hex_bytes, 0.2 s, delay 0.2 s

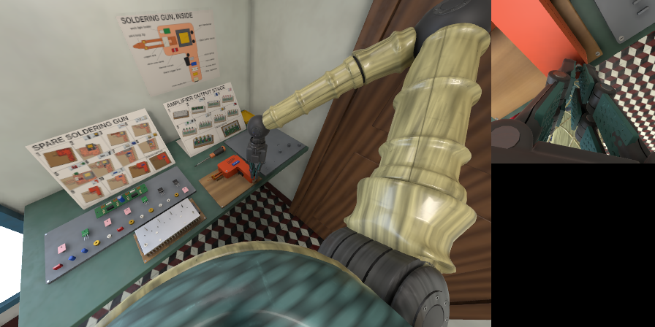R 43 581 485, -2 99 -14, 98 -1 -21, 8. Base. Head -27 47. Camera 1454, 0 73 68, 100 0 0

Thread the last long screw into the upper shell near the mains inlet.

8067B28018AC7FCCB8FFF800800800800800
